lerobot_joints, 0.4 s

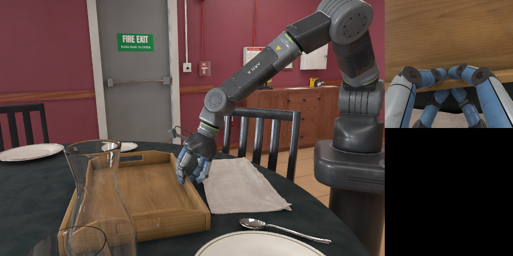R joints -74 44 -48 105 -114 -30 -89, 497 338 30, 35 23 -91, -18 -94 -31, 16, tips 0 -16 146, 14 -4 146, -1 16 144, -15 5 144. Camera 172 1019 347, 39 -90 -21, -92 -40 -2
{"j1.pos": -74.5, "j2.pos": 44.4, "j3.pos": -48.5, "j4.pos": 105.4, "j5.pos": -114.2, "j6.pos": -30.2, "j7.pos": -89.3, "grip.pos": 11, "thumb_x.pos": 0.0, "thumb_y.pos": -15.5, "thumb_z.pos": 145.9, "index_x.pos": 14.0, "index_y.pos": -4.0, "index_z.pos": 146.1, "middle_x.pos": -0.7, "middle_y.pos": 16.2, "middle_z.pos": 144.0, "ring_x.pos": -14.9, "ring_y.pos": 5.2, "ring_z.pos": 143.7}

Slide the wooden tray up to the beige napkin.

{"j1.pos": -75.1, "j2.pos": 45.1, "j3.pos": -48.2, "j4.pos": 104.0, "j5.pos": -113.9, "j6.pos": -29.6, "j7.pos": -88.0, "grip.pos": 0, "thumb_x.pos": 0.0, "thumb_y.pos": -1.0, "thumb_z.pos": 137.7, "index_x.pos": -7.1, "index_y.pos": 0.4, "index_z.pos": 133.1, "middle_x.pos": 0.3, "middle_y.pos": -0.3, "middle_z.pos": 135.1, "ring_x.pos": 2.2, "ring_y.pos": -0.3, "ring_z.pos": 134.6}
